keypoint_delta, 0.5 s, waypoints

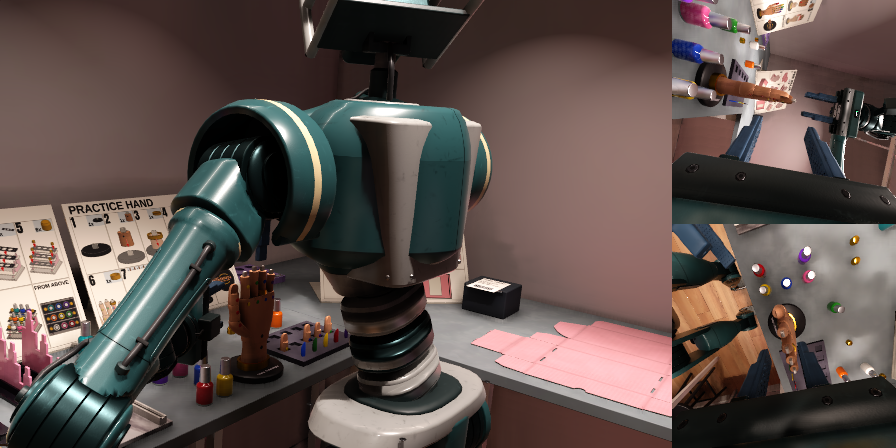R -133 284 1191, 0 100 0, -78 0 63, 36. L -172 344 1046, 26 0 97, 0 -100 0, 56. Base. Camera 527, 1 18 98, 100 -7 0

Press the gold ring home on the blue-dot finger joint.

R521505529497500504502499496 L500500500
